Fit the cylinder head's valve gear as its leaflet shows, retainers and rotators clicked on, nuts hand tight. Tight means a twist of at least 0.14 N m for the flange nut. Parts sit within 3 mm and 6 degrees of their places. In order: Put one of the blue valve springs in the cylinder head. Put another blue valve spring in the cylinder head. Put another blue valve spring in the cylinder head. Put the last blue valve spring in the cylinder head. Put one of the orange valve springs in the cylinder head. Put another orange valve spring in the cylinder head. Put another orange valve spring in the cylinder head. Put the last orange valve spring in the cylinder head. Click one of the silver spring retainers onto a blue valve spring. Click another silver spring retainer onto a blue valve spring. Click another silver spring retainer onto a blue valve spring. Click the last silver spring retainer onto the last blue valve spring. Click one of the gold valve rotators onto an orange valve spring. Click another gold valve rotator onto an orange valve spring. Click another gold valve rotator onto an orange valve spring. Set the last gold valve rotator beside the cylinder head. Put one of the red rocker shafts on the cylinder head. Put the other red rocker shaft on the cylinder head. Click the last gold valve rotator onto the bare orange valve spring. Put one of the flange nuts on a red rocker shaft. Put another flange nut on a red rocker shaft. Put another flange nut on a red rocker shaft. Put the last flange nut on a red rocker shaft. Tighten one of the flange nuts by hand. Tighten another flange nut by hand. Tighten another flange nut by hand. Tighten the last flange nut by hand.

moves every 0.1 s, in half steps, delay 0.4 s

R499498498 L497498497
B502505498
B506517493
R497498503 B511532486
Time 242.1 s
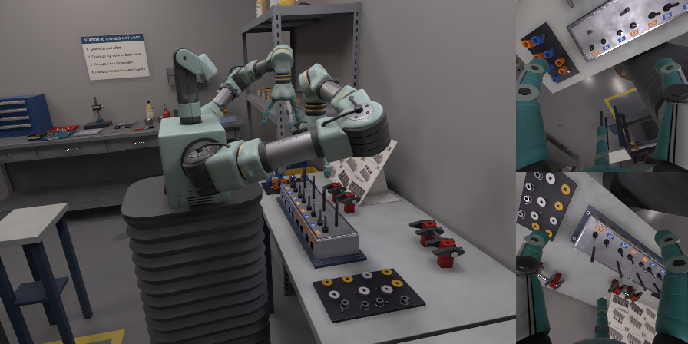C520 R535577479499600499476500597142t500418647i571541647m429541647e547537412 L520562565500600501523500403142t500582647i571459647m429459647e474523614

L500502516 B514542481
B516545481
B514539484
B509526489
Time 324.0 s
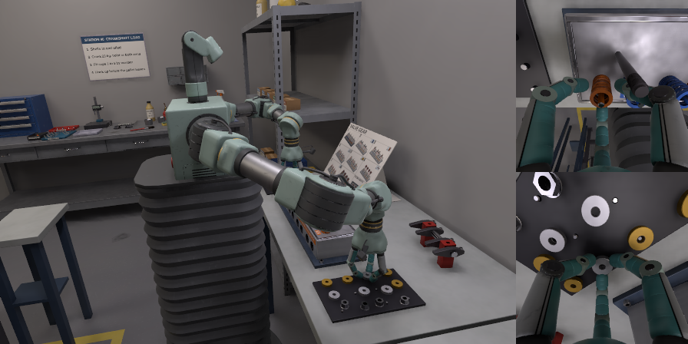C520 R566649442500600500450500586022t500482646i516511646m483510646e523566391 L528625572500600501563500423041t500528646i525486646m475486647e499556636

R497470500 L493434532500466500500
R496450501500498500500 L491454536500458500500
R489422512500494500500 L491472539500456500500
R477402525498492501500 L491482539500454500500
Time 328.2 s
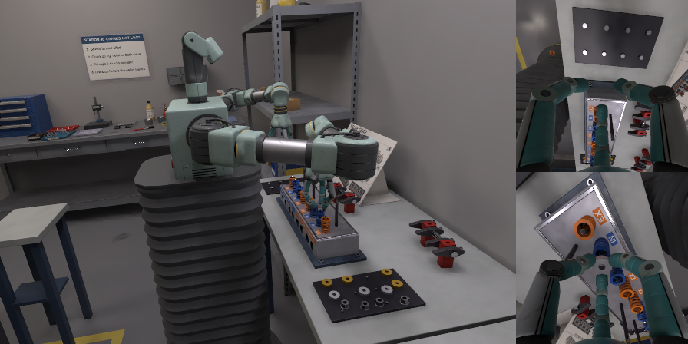C520 R541615490500600499436501577022t500482646i516509646m483510646e546554421 L520599613499600500572501570041t500528646i525486646m475486647e463548653

R499512498
R499512498
R499514498
R497512497
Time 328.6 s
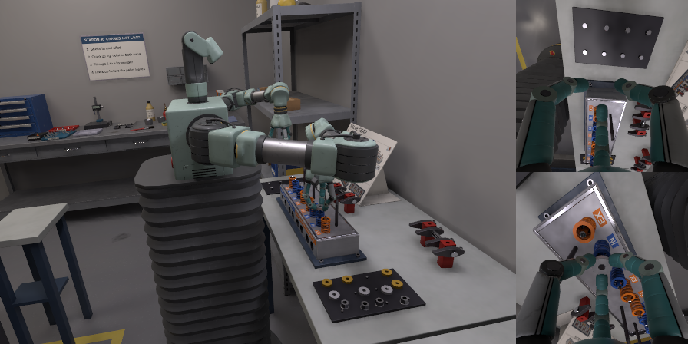C520 R541617490500600499436501577022t500482646i516509646m483510646e545556420 L520599613499600500572501570041t500528646i525486646m475486647e463548653

R499512496
R499512496
R497512497
R497512497
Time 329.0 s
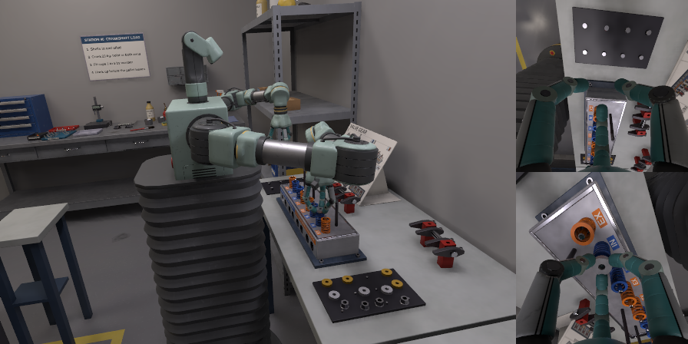C520 R541620490500600499436501577022t500482646i516509646m483510646e545557420 L520599613499600500572501570041t500528646i525486646m475486647e463548653

R500498497i484485490m516488491
hold
hold
hold
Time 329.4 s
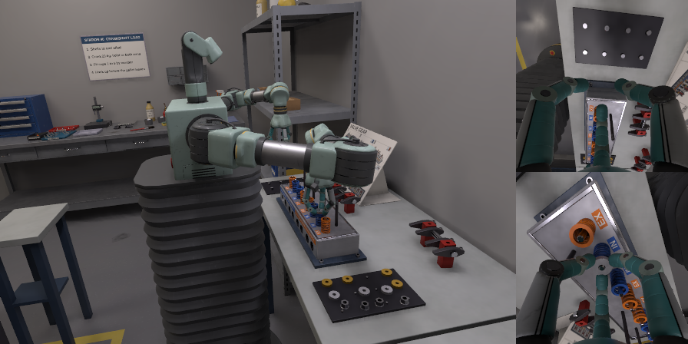C520 R541621490500600499436501577022t500481646i516509646m483510645e545558420 L520599613500600500572500570041t500528646i525486646m475486647e463548653

hold
hold
R497498497t500511495i489490494m510492495
R497494497t500503499i497498499m503498499
R499478496t500499500i501500500m499500500
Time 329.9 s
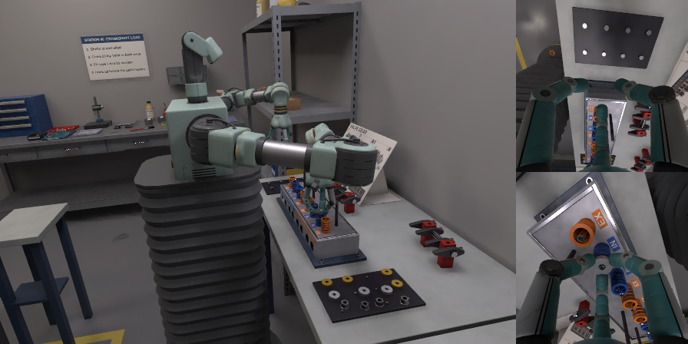C520 R541620490500600499436501577022t500482646i517509646m483510645e545558420 L520599613499600500572501570041t500528646i525486646m475486647e463548653

R499460490t500498500i502501500m498501500
R502444465502510499500t500497499i503501499m498501499
R501444436502522499500t500497500i502501500m498501500
R502462407500534500500t500494500i505503500m495503500
R501484392500540500500m496503501
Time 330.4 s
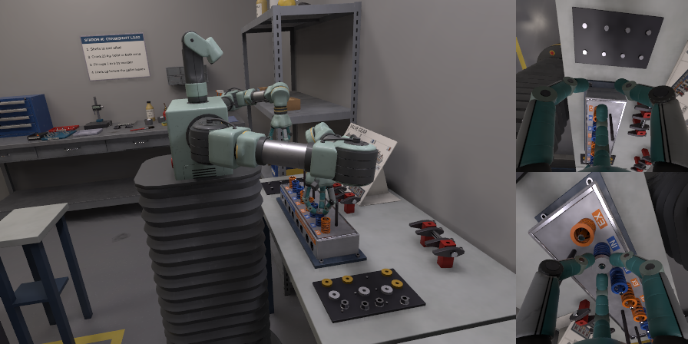C520 R541617490500600499436501577025t500480646i518510646m482510646e545556420 L521599613499600500572501570041t500528646i525486646m475486647e463548653

R497508385501542502500t500496501
R493524386500542500500t500498500i502502500
R490532388500542500500m499500500
R488536390500542500500m499500500
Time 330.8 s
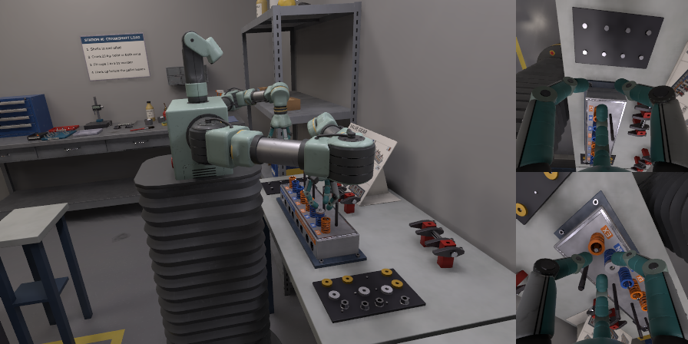C520 R542610476500600499450501587035t500474646i522512646m478513646e537552406 L520599613500600500572501570041t500528646i525486646m475486647e463548653

R488540390500542500500
R488548392498542501500
R489558400498542501500
R492566407500544500500
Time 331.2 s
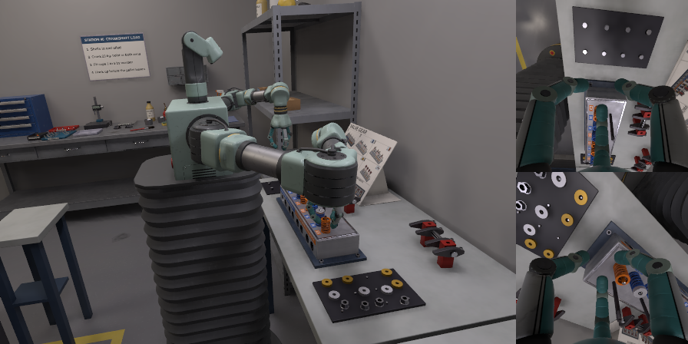C520 R541616456500600500475500597039t500472646i524514646m476514646e521555388 L520599613499600500572501570041t500528646i525486646m475486647e463548653

R495574416499542498500
R493576423499540498500
R491566440499534498500
R491548455500526500500
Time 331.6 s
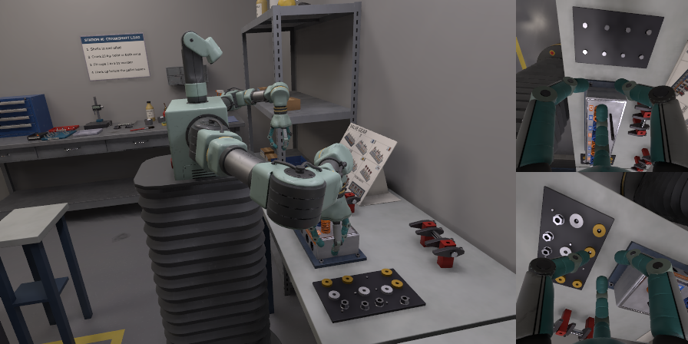C520 R539626437499600500501500600040t500472646i524514646m476514646e505558376 L520599613500600500572500570041t500528646i525486646m475486647e463548653

R495526475
hold
hold
hold
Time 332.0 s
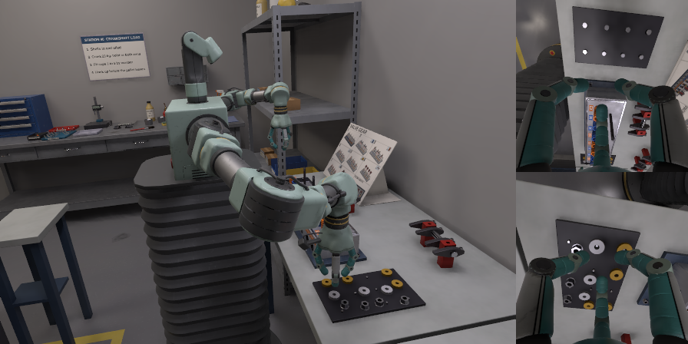C520 R539638426499600500523500597040t500472646i524514646m476514646e496559373 L520599613499600500572501570041t500528646i525486646m475486647e463548653

hold
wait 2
R498498501
hold
hold
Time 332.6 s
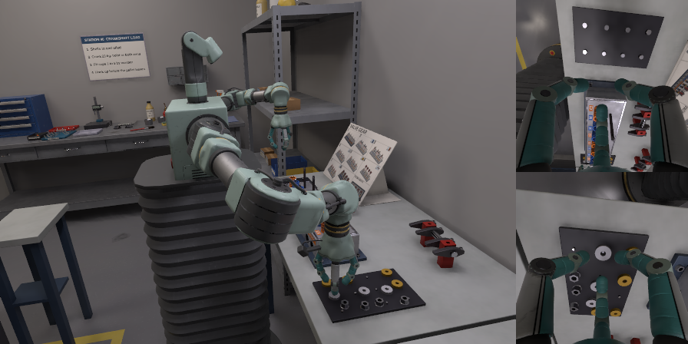C520 R539640424499600500525500597040t500472646i524514646m476514646e496559372 L520599613499600500572500570041t500528646i525486646m475486647e463548653

hold
R496514501t500502499i498498499m503498499
R494532502t500505499i494496498m507496498
R496546501t500501500i499499500m502499500
R498546501t500504499i495497499m505497498e518512509
R500532500t500504501i497498501m502499501
R498516501t500509501i493496501
Rt500502501i498499501m501499501
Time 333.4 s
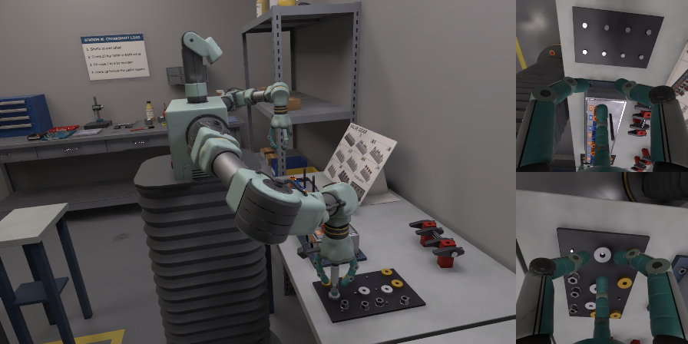C520 R538643425499600500525500597032t500475646i521512645m480512645e497561373 L520599613499600500572500570041t500528646i525486646m475486647e463548653

Rt500498500i502501501m503498501
Rt500504498i496497498m504498498
Rt500512496i488492494m511494495
Rt500517493i482489490m516491491
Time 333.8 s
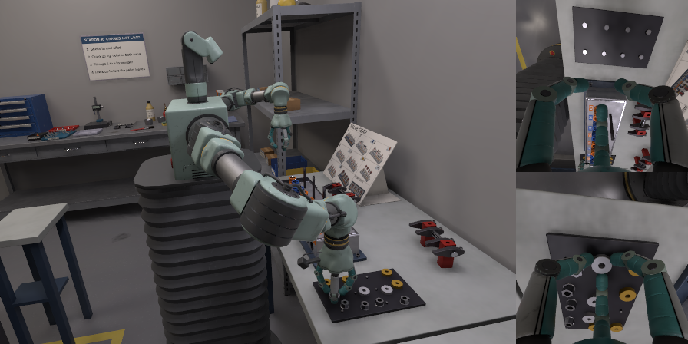C520 R538649425499600500525500597025t500480647i518510647m482511646e498561374 L521599613499600500572501570041t500528646i525486646m475486647e463548653

Rt500514494i484490491m514491492
R497498500t500515493i483488490m516490491
R497494500t500512494i486490492m512491493
R497490500t500511495i487490493m511492494
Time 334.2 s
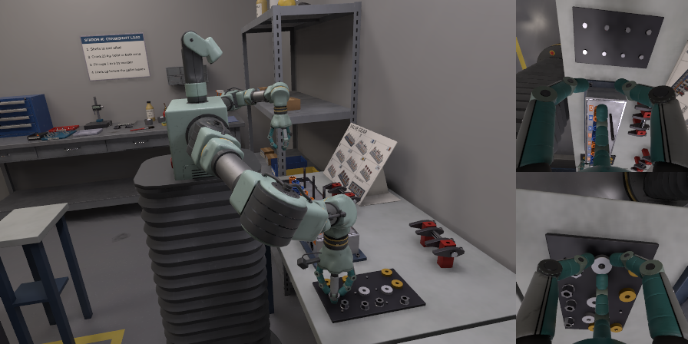C520 R538649425499600500525500597023t500481646i517510646m484510646e499562374 L520599613499600500572501570041t500528646i525486646m475486647e463548653

R498484501
R498470501500496500500
R498450504500488500500
R499424517499478498500
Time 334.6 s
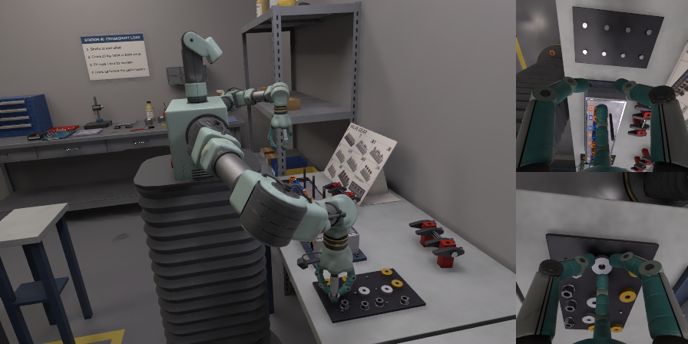C520 R538649425499600500525500597022t500481646i516510646m484510646e498561374 L520599613499600500572501570041t500528646i525486646m475486647e463548653

R501406536500470500500
R504406564500466500500
R508416590500464500500t500513494i486489492m513491492
R512428608500464500500t500515493i484488490m515490491
